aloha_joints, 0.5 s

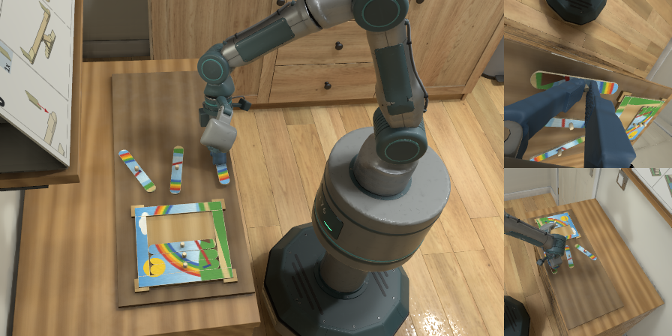R joints 23 17 115 23 56 -30, 468 -97 42, 4 34 -94, 12 93 34, 7. Torso joints 45. Camera 800 729 1143, -29 -55 -78, -94 34 10
[0.402, 0.298, 2.004, 0.409, 0.979, -0.529, 0.08, 0.045]

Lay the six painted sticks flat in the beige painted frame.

[0.354, 0.242, 1.994, 0.449, 0.966, -0.296, 0.06, 0.045]
